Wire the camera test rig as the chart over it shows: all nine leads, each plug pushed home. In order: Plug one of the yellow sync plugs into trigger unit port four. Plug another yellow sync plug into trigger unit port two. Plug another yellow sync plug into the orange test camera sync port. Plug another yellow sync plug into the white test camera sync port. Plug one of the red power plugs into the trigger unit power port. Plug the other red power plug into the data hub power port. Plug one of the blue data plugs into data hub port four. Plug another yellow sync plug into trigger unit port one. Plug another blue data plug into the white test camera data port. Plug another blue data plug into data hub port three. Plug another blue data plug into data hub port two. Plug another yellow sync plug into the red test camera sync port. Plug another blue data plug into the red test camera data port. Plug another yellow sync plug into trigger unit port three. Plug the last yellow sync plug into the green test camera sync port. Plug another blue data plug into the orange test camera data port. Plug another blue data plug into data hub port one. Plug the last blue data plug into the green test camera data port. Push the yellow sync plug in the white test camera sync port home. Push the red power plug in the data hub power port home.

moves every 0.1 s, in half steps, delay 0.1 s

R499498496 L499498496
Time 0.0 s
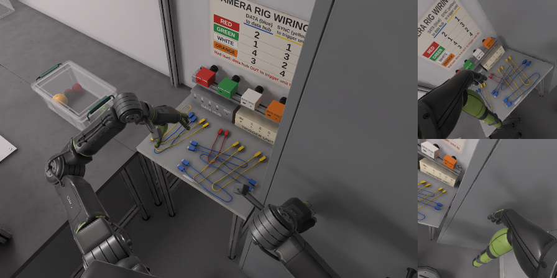C555 R549689316500600500578500563096t515488623i521606624m504606625r487607622l472604602e576659241 L471699394500600500422500437096t515512623i521394624m504394625r487393622l472396602e395695359

R499494496 L499492496
R500480498e499482502 L500478498e500484500
R500464498e499464502 L501462498e500466500
R501450496e499454502 L501450496e500454500
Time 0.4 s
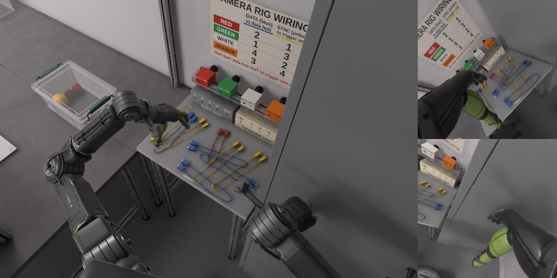C555 R549686316500600500578500563096t515488623i521606624m504606625r487607622l472604602e576657241 L471696394500600500422500437096t515512623i521394624m504394625r487393622l472396602e395694359

R501446496e496452501 L501446496e500448500
R499452496e497456503 L499450496e500454500
R499458496e499460502 L499456496e500462500
R499460496e500462502 L500460498e500464500
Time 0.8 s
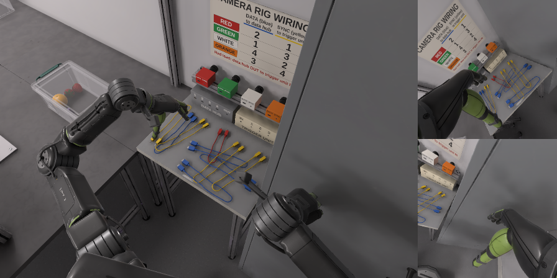C555 R549675316500600500578500563096t515488623i521606624m504606625r487607622l472604602e576647241 L471686393500600500422500437096t515512623i521394624m504394625r487393622l472396602e395683359

R500460498e499460502 L500460498e500464500
R500462498e500462502 L499462496e500468500
R499474496e502468501 L499474496e500478500
Re502486501 L499488496
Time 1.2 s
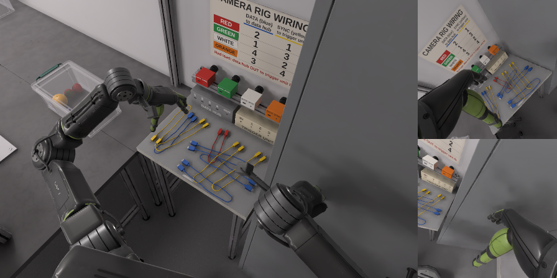C555 R549667316500600500578500563096t515488623i521606624m504606625r487607622l472604602e576639241 L471678394500600500422500437096t515512623i521394624m504394625r487393622l472396602e395675359

R501498496
hold
hold
hold
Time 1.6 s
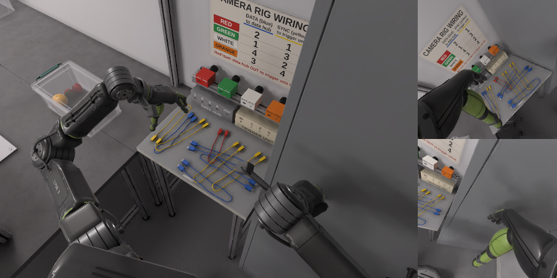C555 R549667316500600500578500563096t515488623i521606624m504606625r487607622l472604602e576637241 L471678394500600500422500437096t515512623i521394624m504394625r487393622l472396602e395674359

hold
L500502498
L500516500499498502500
L499532502499496504500
L501546504498494507500e509534502
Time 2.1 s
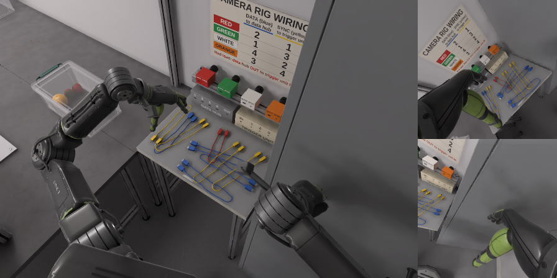C555 R549667316500600500578500563096t515488623i521606624m504606625r487607622l472604602e576637241 L471679394499600499423499436096t515512623i521394624m504394625r487393622l472396602e395675359

L504560501496494509500e513546503
L510568499497494511500e522552505
L519578493497496511500e526558504
L530582486499498511500e532562502
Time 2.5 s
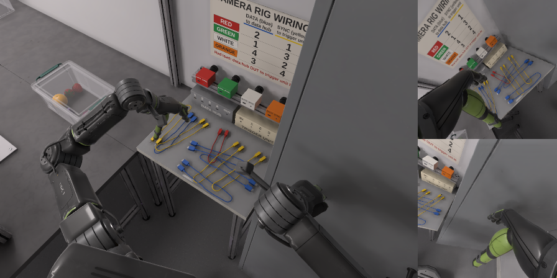C555 R549667316500600500578500563096t515488623i521606624m504606625r487607622l472604602e576637241 L471690395494600497426494434096t515512623i521394624m504394625r487393622l472396602e398684359

L540584477501502512500e542564504
L554578468503504512500e553564505
L566570458505508511500e563562504
L576558452509510510500e571556504
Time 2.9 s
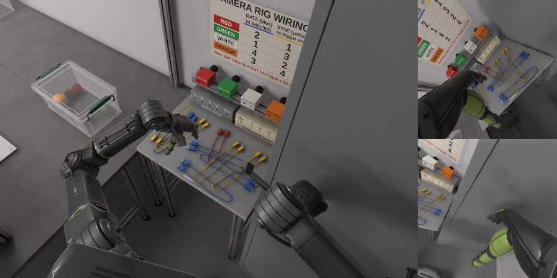C555 R549667316500600500578500563096t515488623i521606624m504606625r487607622l472604602e576637241 L480711391484599496427486434096t515512623i521394624m504394625r487393622l472396602e407698360

L583546444512512507500e577550503
L584534439514516505500e579542501
L583520435515518502500
L580508434518516499500
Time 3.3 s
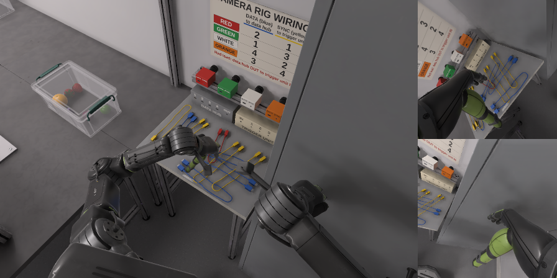C555 R549667316500600500578500563096t515488623i521606624m504606625r487607622l472604602e576637241 L498722380478597506422486440096t515512623i521394624m504394625r487393622l472396602e423709361

L572500436518516497500
L563494440516514498500
L555490447515512496500
L542488456513512495500e545500499
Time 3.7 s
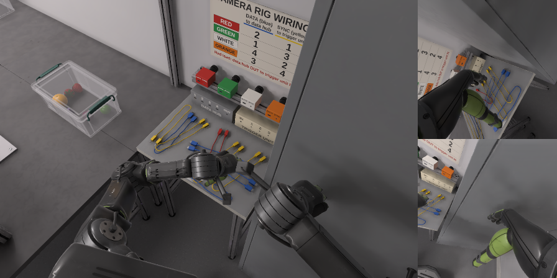C555 R549667316500600500578500563096t515488623i521606624m504606625r487607622l472604602e576636241 L514723367480596521415493448096t515512623i521394624m504394625r487393622l472396602e440713360

L530490465509508496500e532496502
L517492477506506499500e523498500
L507494488
hold
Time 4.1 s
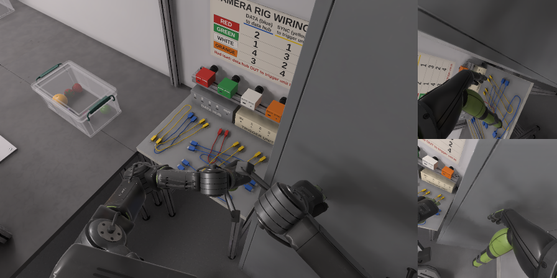C555 R549667316500600500578500563096t515488623i521606624m504606625r487607622l472604602e576637242 L521721360484594530412499453096t515512623i521394624m504394625r487393622l472396602e447713360

hold
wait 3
L499496496
L499494494
hold
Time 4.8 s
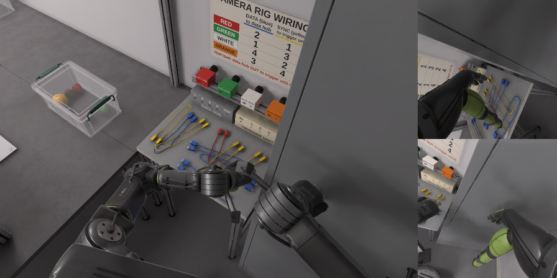C555 R549667316500600500578500563096t515488623i521606624m504606625r487607622l472604602e576637242 L522721360484594530411499454096t515512623i521394624m504394625r487393622l472396602e448713360

hold
R499500496 L500498498
R504512491503498503500e508500483
R513528484507498504500e520506464
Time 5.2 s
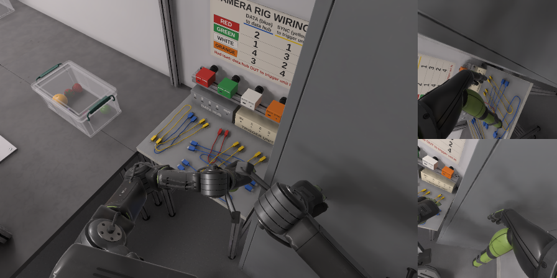C555 R549667316500600500577500563096t515488623i521606624m504606625r487607622l472604602e576637242 L521721360484594530411499454096t515512623i521394624m504394625r487393622l472396602e448713360

R523550476513496509500e534532448
R531572467516494513500 L501498496
R536582464516492514500
R538582463517492516500e542594421
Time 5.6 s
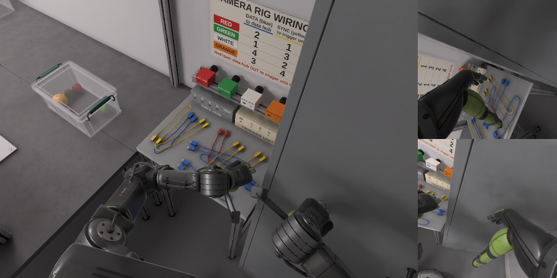C555 R553678312493599508576500565096t515488623i521606624m504606625r487607622l472604602e583643231 L521721360484594530411499454096t515512623i521394624m504394625r487393622l472396602e448713360

R536586464517492516500
R534590462517494516500
R522586457516494514500
R510578450516494514500
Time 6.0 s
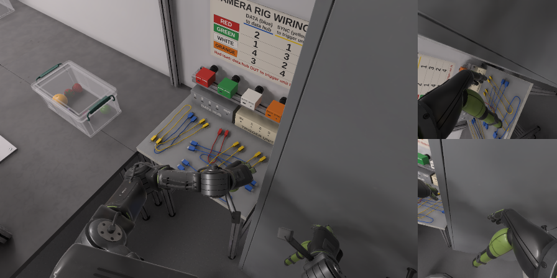C555 R561700304479596521571500570096t515488623i521606624m504606625r487607622l472604602e590663212 L522721360484594530411499454096t515512623i521394624m504394625r487393622l472396602e448713360

R497572441514494515500
R487570433514494513500
R480570431512494514500
R478570431512494514500
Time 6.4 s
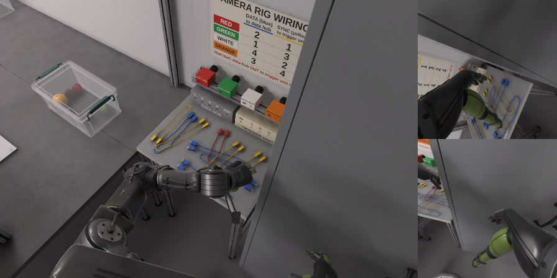C555 R560716291468590529568500574096t515488623i521606624m504606625r487607622l472604602e587676189 L522721360484594530411499454096t515512623i521394624m504394625r487393622l472396602e448713360

R478570431512494514500
R476568430512494515500
R476568432512494515500
R477564436512494514500
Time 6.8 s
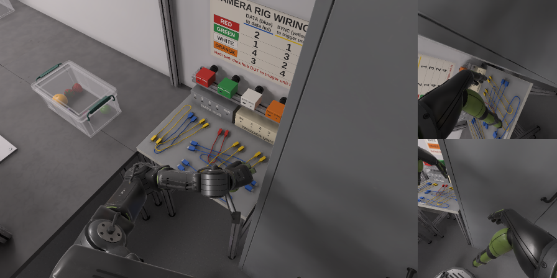C555 R555731276457583536564500577096t515488623i521606624m504606625r487607622l472604602e577680168 L522721360484594530411499454096t515512623i521394624m504394625r487393622l472396602e448713360

R481550451509496510500
R488532470504498507500
R495516487
R497504497
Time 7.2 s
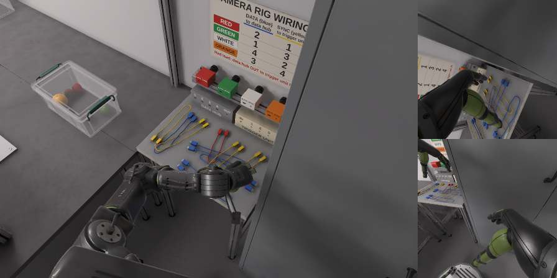C555 R552741267451578539562500578096t515488623i521606624m504606625r487607622l472604602e570678158 L522721360484594530411499454096t515512623i521394624m504394625r487393622l472396602e448713360

R498498499500500500500
hold
hold
hold
hold
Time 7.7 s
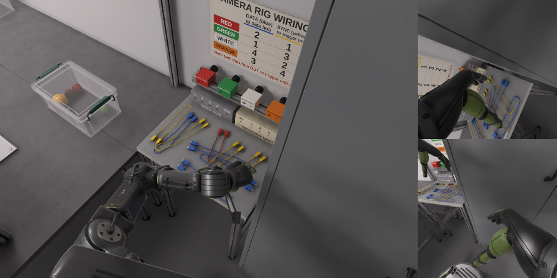C555 R552741267451578539562500578096t515488623i521606624m504606625r487607622l472604602e570678158 L522721360484594530411499454096t515512623i521394624m504394625r487393622l472396602e448713360

hold
R496496501
hold
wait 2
B501503499
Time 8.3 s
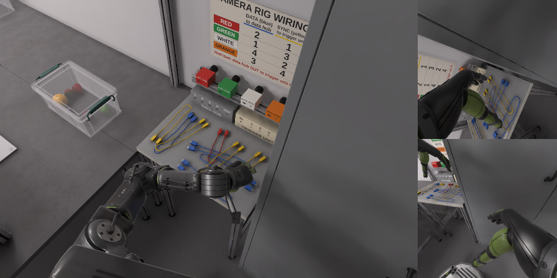C555 R551741267451578539562500578096t515488623i521606624m504606625r487607622l472604602e570678158 L522721360484594530411499454096t515512623i521394624m504394625r487393622l472396602e448713360

B503510498
B506521495
R496498507 L494500508499500498500 B510532492
L492502510 B513542490
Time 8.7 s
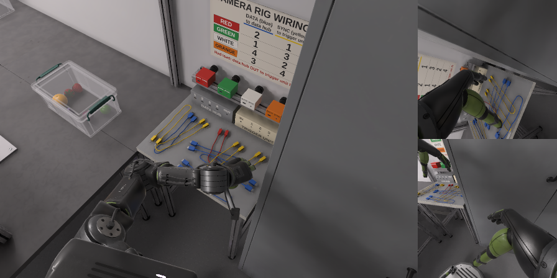C555 R550741271451578540563500578096t515488623i521606624m504606625r487607622l472604602e568678162 L521720364484594531411500455096t515512623i521394624m504394625r487393622l472396602e447713365

B515550488
B517556487
B518560486
B518561485
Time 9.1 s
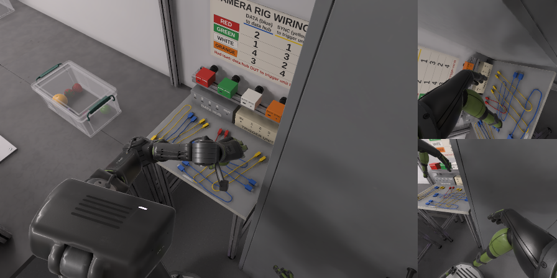C555 R542741288452578541565500576096t515488623i521606624m504606625r487607622l472604602e557678179 L516721382486594531409500458096t515512623i521394624m504394625r487393622l472396602e442713386

B518560485
B518558486
B517554487
B514547488
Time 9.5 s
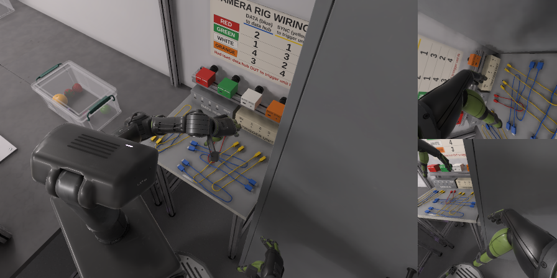C555 R533741313454578543569500572096t515488623i521606624m504606625r487607622l472604602e543678200 L512721408487594531407500462096t515512623i521394624m504394625r487393622l472396602e439713412

B511538491
B508529493
B506518495
B502507498
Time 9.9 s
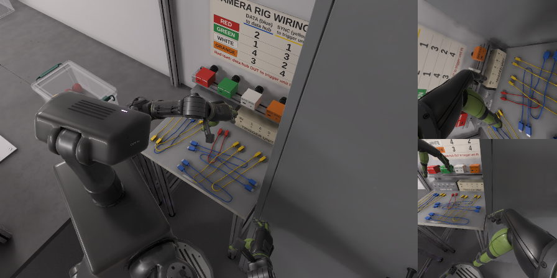C555 R529741326456578544571501571096t515488623i521606624m504606625r487607622l472604602e534678215 L510721422488594531407500464096t515512623i521394624m504394625r487393622l472396602e437713430

hold
hold
hold
hold
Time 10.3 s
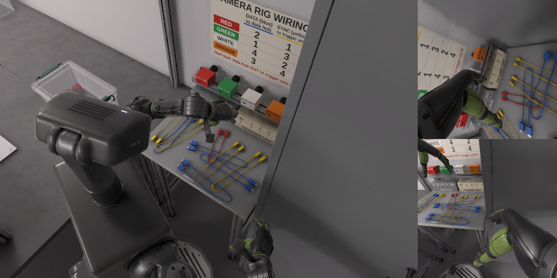C555 R529741326456578544571500570096t515488623i521606624m504606625r487607622l472604602e534678216 L510720422488594532406500465096t515512623i521394624m504394625r487393622l472396602e437713432

hold
hold
hold
hold
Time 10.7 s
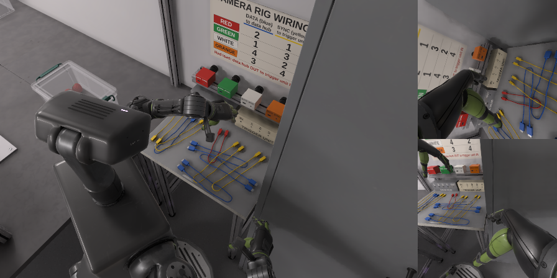C555 R529741327456578544571500570096t515488623i521606624m504606625r487607622l472604602e534678216 L510721423488594532406500465096t515512623i521394624m504394625r487393622l472396602e436713432

E499502
E487518
E469544
E453567
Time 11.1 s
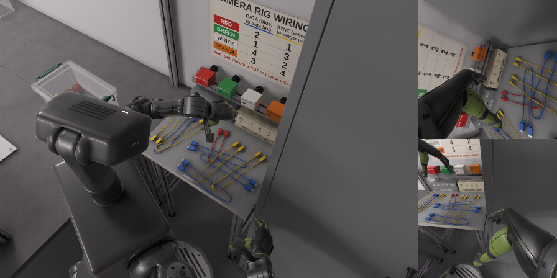C555 R528741327456578544571500570096t515488623i521606624m504606625r487607622l472604602e534678216 L510721422488594532406500465096t515512623i521394624m504394625r487393622l472396602e436713432

E449572
E461555
hold
hold
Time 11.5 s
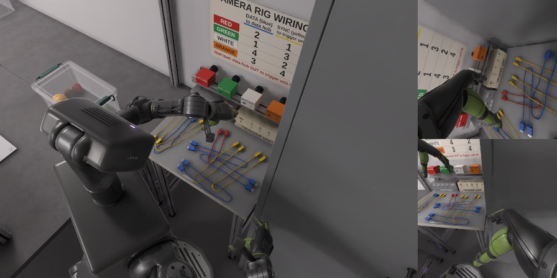C555 R529741327456578544571500570096t515488623i521606624m504606625r487607622l472604602e534678216 L510721422488594532406500465096t515512623i521394624m504394625r487393622l472396602e436713432

hold
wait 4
Lm500503500
Li498500500m500520498r500513502l500503502
Li496500500m500547483r501546492l502524507
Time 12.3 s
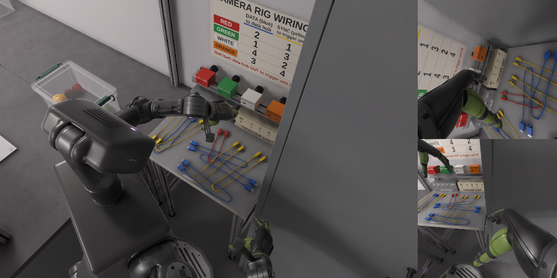C555 R529741327456578544571500570096t515488623i521606624m504606625r487607622l472604602e534678216 L510721422488594532406500465096t515512623i521394624m504394625r487393622l472396602e436713432

Li495500500m502556459r502561468l506556494
Lm502539454r502550450l507561465
Li498500500m502515467r501520456l504538454
Lr501504475l501510464
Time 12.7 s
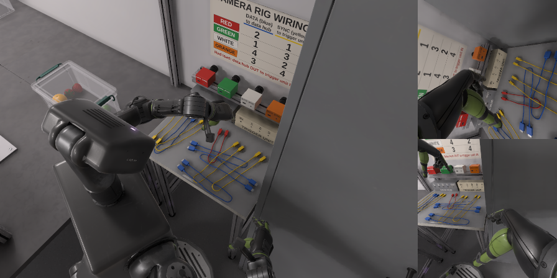C555 R529741327456578544571500570096t515488623i521606624m504606625r487607622l472604602e534678216 L510721422488594532406500465075t515512623i517395624m505449597r488449603l476439605e436713432

Ll500499488
Lt500498501i500502501r501500496l501499495
L506506498501506502500t500488501i500511501
L517516496503516500500r500500499
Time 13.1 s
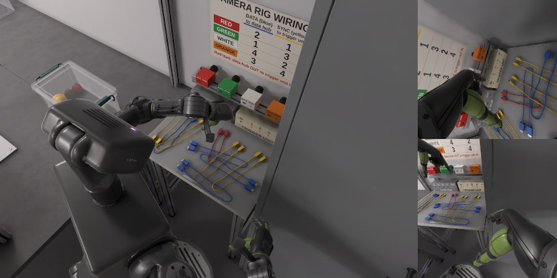C555 R529741327456578544571500570096t515488623i521606624m504606625r487607622l472604602e534678216 L510721422488594532406500465072t515512623i516395624m506456575r490460567l478462562e436713432

L530532491507530500500t500487501i500514501
L544550489511544502500i499513500
L554556489513552501500t500495499i500513500
L556556490513554498500t500491500i500511500
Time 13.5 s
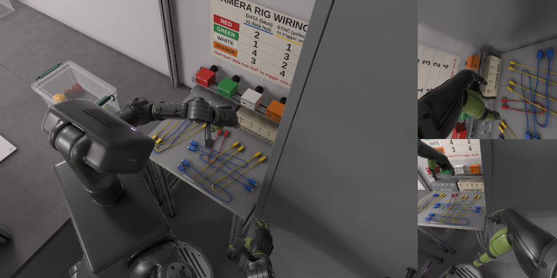C555 R528741327456578544571500570096t515488623i521606624m504606625r487607622l472604602e534678216 L517728421494592539401500486048t515497625i515412626m506456575r490460566l479461560e435714431

L555558488513556498500t500490500i500512500
L554560487512556496500t500490500i500512500
L557560487513556494500t500492500i500512500
L558558489511558492500t500491500i500505500
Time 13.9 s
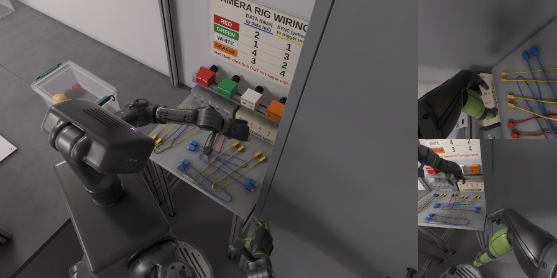C555 R529741327456578544571500570096t515488623i521606624m504606625r487607622l472604602e534678216 L531741419512588547404499526031t515487625i515427626m506456575r490460566l479461560e434716431

L556558490511556492500t500490500i500505500
L555558488510554490500t500489500
L554556489508550490500t500495498i500508498m500500499l500500499
L552552491506542491500t500499500i500501500
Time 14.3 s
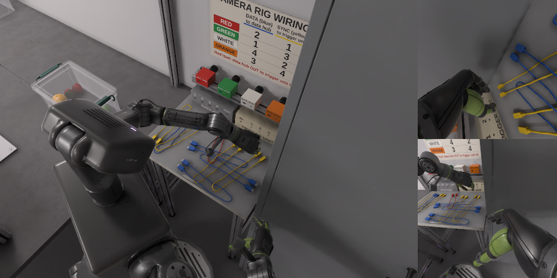C555 R529741327456578544571500570096t515488623i521606624m504606625r487607622l472604602e534678216 L544754416535582544423499563016t515476625i515435626m506456575r490460566l479461560e437715430

L541538496504528492500t500494499i500505499
L528522498504518495500t501485497i502512497m500500497r500500497l500499498
L513510498t500499500i500498500m500501500r500500499l500500499
L503502498499504498500t499503501i499494501m500500501r500500501l500500501
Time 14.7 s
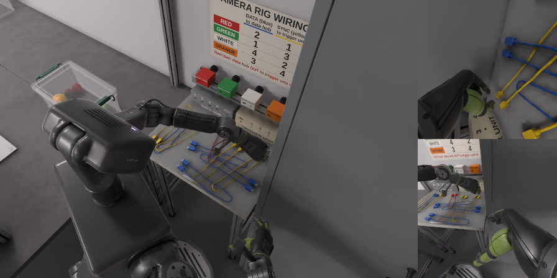C555 R529741327456578544571500570096t515488623i521606624m504606625r487607622l472604602e534678216 L554763415548579538439499579004t515468624i516442624m506456573r490460565l479461559e444714429

L497498500t499506502
Lm500500501
hold
hold
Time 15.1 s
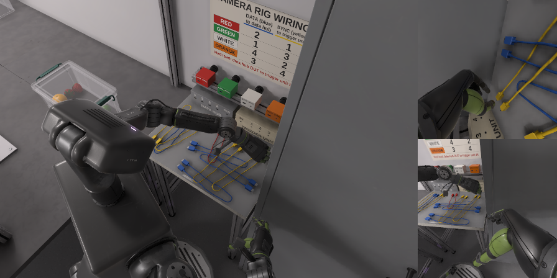C555 R529741327456578544571500570096t515488623i521606624m504606625r487607622l472604602e534678216 L555763414550579537440500580009t515471625i515436625m506456575r490460566l478461560e445714429

hold
L497498502
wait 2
L497504500500498500500
L498510497500496500500
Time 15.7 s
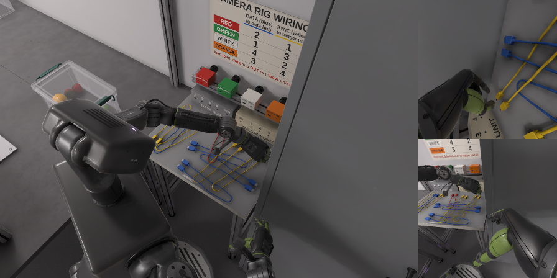C555 R529741327456578544571500570096t515488623i521606624m504606625r487607622l472604602e534678216 L555763415549579537440500580009t515471625i515436625m506456575r490460566l478461560e445714429

L499520496500496500500
L500524497500496500500
L499526498500496500500
L497524500
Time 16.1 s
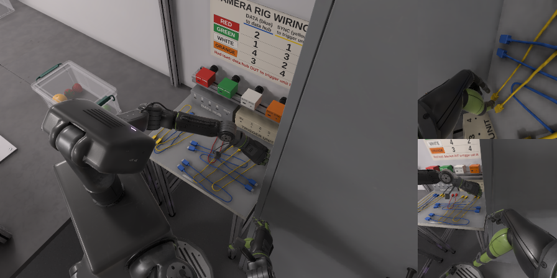C555 R529741327456578544571500570096t515488623i521606624m504606625r487607622l472604602e534678216 L555768414548579538438500578009t515471625i515436625m506456575r490460566l478461560e445716427

L498518501
L498510501
hold
hold
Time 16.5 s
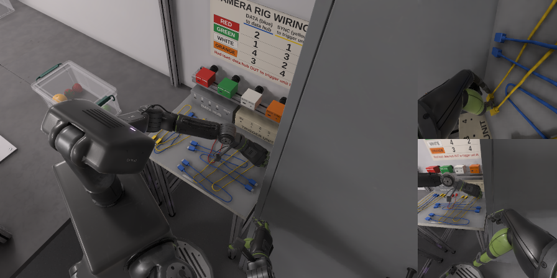C555 R528741327456578544571500570096t515488623i521606624m504606625r487607622l472604602e534678216 L555771414548579539437500578009t514470625i515437625m506456575r490460566l478461560e446717426

Lt502500500
Lt501493500i500503501
hold
L498500501i500504500
L498492504t501494500i501507500
